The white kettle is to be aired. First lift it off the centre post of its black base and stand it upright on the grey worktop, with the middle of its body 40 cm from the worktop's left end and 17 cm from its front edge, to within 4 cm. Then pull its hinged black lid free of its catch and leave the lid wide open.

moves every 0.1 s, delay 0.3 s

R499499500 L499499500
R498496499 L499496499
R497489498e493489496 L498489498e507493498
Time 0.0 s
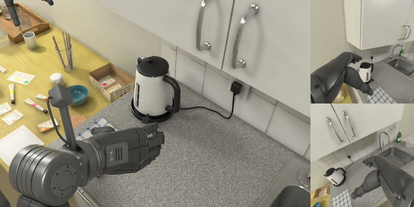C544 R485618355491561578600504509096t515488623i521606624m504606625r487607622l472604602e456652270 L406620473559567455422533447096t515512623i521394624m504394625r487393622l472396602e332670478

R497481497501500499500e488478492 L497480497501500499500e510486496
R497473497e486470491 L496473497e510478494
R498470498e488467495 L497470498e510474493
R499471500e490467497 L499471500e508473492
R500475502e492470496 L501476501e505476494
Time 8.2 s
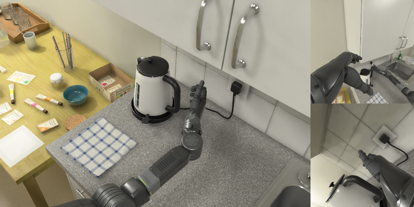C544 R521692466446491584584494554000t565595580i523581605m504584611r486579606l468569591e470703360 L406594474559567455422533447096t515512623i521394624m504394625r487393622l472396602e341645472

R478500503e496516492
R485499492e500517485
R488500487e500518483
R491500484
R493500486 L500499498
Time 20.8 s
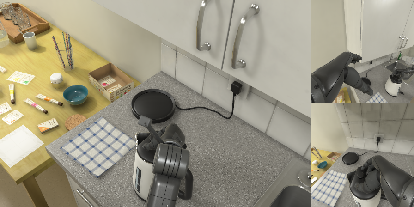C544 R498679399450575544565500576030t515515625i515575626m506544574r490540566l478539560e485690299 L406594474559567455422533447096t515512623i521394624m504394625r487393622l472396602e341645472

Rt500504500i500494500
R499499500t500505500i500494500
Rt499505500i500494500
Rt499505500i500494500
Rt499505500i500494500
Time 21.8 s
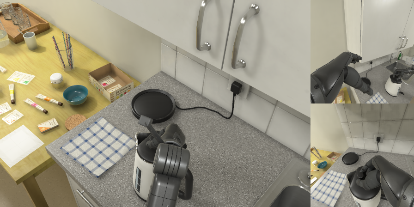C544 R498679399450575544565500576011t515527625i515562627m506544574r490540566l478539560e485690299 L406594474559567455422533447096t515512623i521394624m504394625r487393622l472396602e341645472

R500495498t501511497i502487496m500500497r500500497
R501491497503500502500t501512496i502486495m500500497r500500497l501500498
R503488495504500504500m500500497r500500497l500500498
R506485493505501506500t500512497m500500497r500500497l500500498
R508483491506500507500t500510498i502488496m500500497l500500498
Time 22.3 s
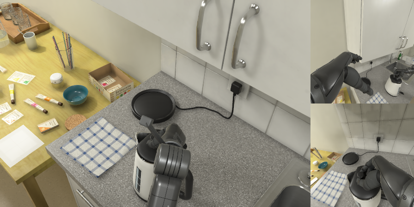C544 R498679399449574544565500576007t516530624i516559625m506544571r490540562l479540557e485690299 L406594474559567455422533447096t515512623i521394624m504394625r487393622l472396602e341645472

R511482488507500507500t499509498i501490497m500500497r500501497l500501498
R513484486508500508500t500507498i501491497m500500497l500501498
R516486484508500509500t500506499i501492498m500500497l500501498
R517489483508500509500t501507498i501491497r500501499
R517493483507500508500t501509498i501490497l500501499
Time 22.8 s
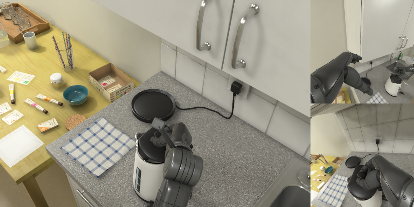C544 R502672396442564550565500576007t516530624i516559625m506544566r490541559l479540553e485690298 L406594474559567455422533447096t515512623i521394624m504394625r487393622l472396602e341645472

R516496484506500507500t501510497i501488496r500501499
R514498486506500507500t501512497i501487495r500501499
R511500488505500506500i502486495m500501499
R509501490504500505500
R506501492503500503500
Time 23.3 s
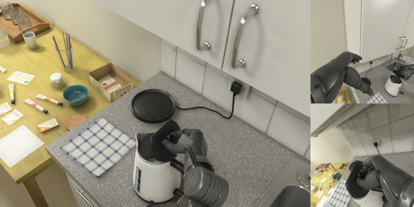C544 R510666389434548558566499575007t515530624i516559625m506545563r490542556l478542551e484691296 L406594474559567455422533447096t515512623i521394624m504394625r487393622l472396602e341645472

R504501495502499502500t502513496
R502500496
R501500498500500501500
hold
hold
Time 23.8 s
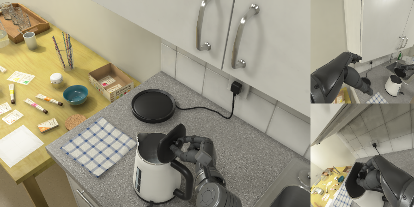C544 R515666385431538561566499575008t516529624i516558625m506546562r490543556l478542551e483693295 L406594474559567455422533447096t515512623i521394624m504394625r487393622l472396602e341645472

Rt500512497i501490497
Rt500505499i500496499
Rt500499500i500501500
Rt500499500
Rt500498500i500501500
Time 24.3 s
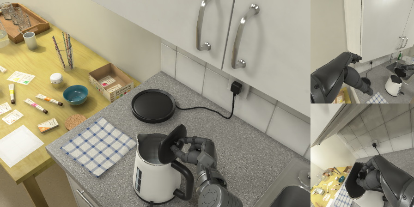C544 R515666384430537561566500575008t516529624i516558625m506545562r490543556l478542551e483693295 L406594474559567455422533447096t515512623i521394624m504394625r487393622l472396602e341645472

Rt500498500i500501500
Rt500496499i500503499m500500501
Rt500491500i500513499m500500502r500497503l500500503
R498498499t500491500i499517499m500499504r500498506l501498505
Rt500495500i499511500m500498507r500499505l501497504
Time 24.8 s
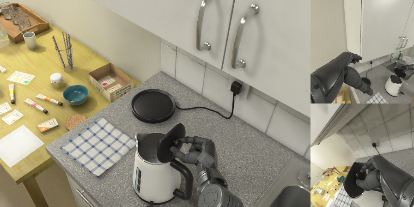C544 R515667384430538561566500575013t516526624i516562626m506545562r490543556l478542551e483693295 L406594474559567455422533447096t515512623i521394624m504394625r487393622l472396602e341645472

Ri499503500m500498508r500500503l501498504
Rm500499507r500500502l500499504
Rt500498500i500501500m500500504r500500502l500500503
R503497496499500499500t499493500i500507500r500500502
R508496490498500498500t499487500i500513500r500500502
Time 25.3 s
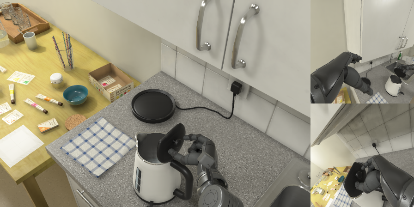C544 R515667384430538561566500575028t516517624i515577625m506543570r490540562l479539556e483693295 L406594474559567455422533447096t515512623i521394624m504394625r487393622l472396602e341645472

R516493480497500496500t500485500i500515500r500500502
R521491472496500495500t500489500
R523487466495500493500i500505500
R519486464494500493500
R513484465494500494500
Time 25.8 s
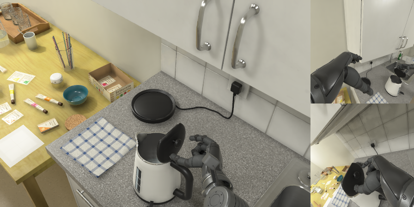C544 R519666381431541560566500575046t515505624i515589625m506543574r490540565l478539559e483691295 L406594474559567455422533447096t515512623i521394624m504394625r487393622l472396602e341645472

R507485469495500495500
R503487477496500495500
R501490483497500496500
R499493490
hold
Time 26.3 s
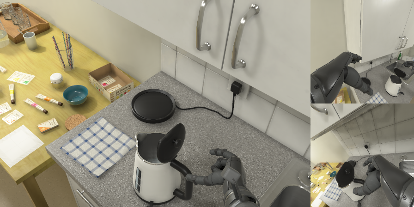C544 R528660364436552556566500575054t515500624i515594625m506543574r490540565l478539559e485681294 L406594473559567455422533447096t515512623i521394624m504394625r487393622l472396602e341645472

hold
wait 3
R498498501
R497498502
hold
hold
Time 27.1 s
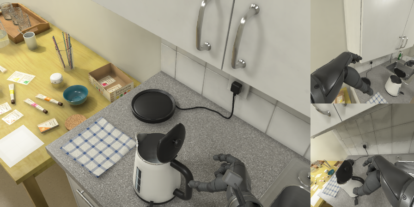C544 R529658359438556555566500575054t515500624i515594625m506543574r490540565l478539559e485679293 L406594473559567455422533447096t515512623i521394624m504394625r487393622l472396602e341645472

hold
hold
hold
hold
hold
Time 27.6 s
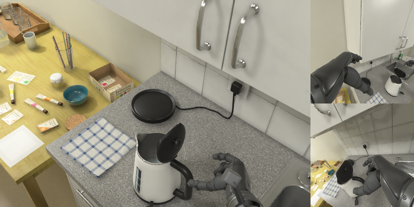C544 R528658359438556555566500575054t515500624i515594625m506543574r490540565l478539559e485679293 L406594473559567455422533447096t515512623i521394624m504394625r487393622l472396602e341645472

hold
hold
hold
hold
hold
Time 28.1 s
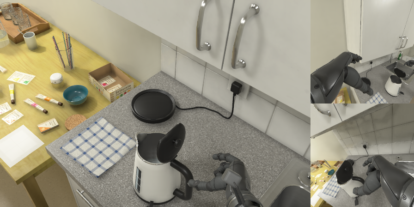C544 R528658359438556555566500575054t515500624i515594625m506543574r490540565l478539559e485679293 L406594473559567455422533447096t515512623i521394624m504394625r487393622l472396602e341645472

done
